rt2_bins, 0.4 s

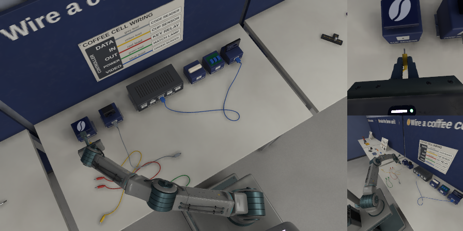R 655 478 50, 52 1 -86, 1 -100 -1, 10. Base. Camera 120 313 1441, 32 -17 -93, -49 -87 -1

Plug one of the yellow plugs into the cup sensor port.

0 143 126 128 128 128 128 255 128 128 128
